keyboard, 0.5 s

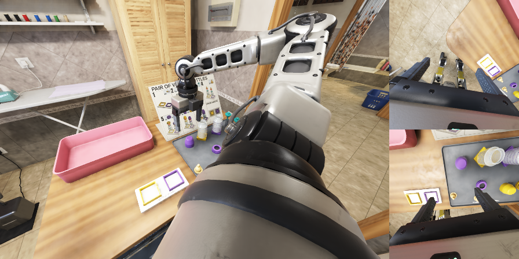R -24 307 427, 0 100 0, 76 0 65, 94. L -341 202 40, 0 100 0, 45 0 89, 110. Base. Head -63 39. Camera 506, 0 62 78, 100 0 0

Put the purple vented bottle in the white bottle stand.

R> d72 f22 w83 e30 x13
